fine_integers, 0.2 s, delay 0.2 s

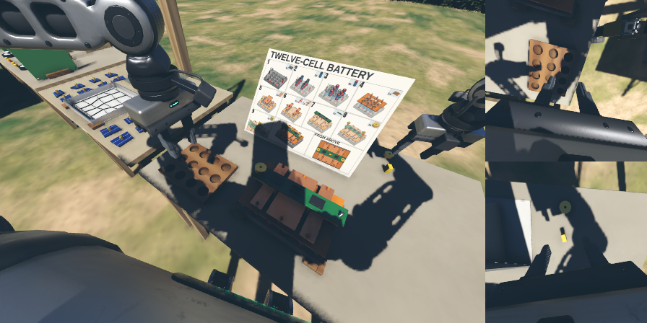R 564 -359 99, 20 -4 -98, -2 -100 3, 62. L 320 220 197, 0 0 -100, -95 32 0, 42. Base. Head 16 50. Camera 113 22 447, 61 18 -77, 28 -96 0
56360,-35943,9912,30912,-263,3086,6189,31984,21980,19675,18369,-25474,23,4168,0,0,0,2877,8794

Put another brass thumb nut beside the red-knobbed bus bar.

63705,-37403,6340,30263,-4699,4245,6189,31995,21992,19658,18360,-25460,28,4167,0,-2,-4,2868,8777
